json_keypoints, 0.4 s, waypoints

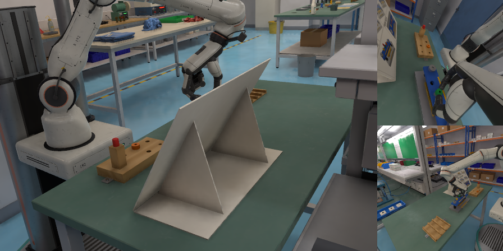R 423 302 89, 5 4 -100, -64 -77 -6, 7, tips 24 44 155, 26 82 156, 9 64 89, -14 61 79, -31 60 72. Base. Camera 1080 -646 465, -57 73 -37, 81 59 -7
{"arm": {"points": [417.2, 296.8, 208.7, 431.4, 312.1, 89.7, 414.0, 291.0, 88.1], "thumb": [24.2, 44.5, 154.6], "index": [25.6, 82.3, 156.3], "middle": [8.8, 63.9, 89.0], "ring": [-14.1, 61.4, 79.3], "little": [-31.2, 59.6, 71.8]}, "base": [0.0, 0.0, 0.000]}

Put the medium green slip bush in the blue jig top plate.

{"arm": {"points": [422.8, 303.7, 205.8, 430.5, 310.2, 85.8, 417.8, 294.8, 85.8], "thumb": [25.3, 52.5, 151.5], "index": [26.6, 75.1, 153.0], "middle": [8.8, 64.0, 89.1], "ring": [-14.3, 61.7, 79.1], "little": [-31.1, 59.5, 71.5]}, "base": [0.0, 0.1, 0.000]}
